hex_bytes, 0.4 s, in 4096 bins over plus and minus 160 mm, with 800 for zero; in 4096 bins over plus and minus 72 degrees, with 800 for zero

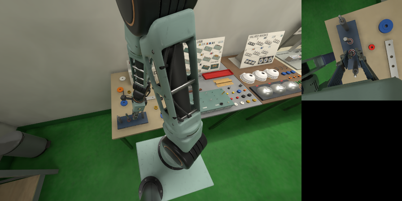R -110 622 298, -25 97 -7, -23 1 97, 25. Base. Camera 704, 0 83 56, 100 0 0

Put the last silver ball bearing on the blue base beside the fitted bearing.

7907F99AD800800800E2A800800800
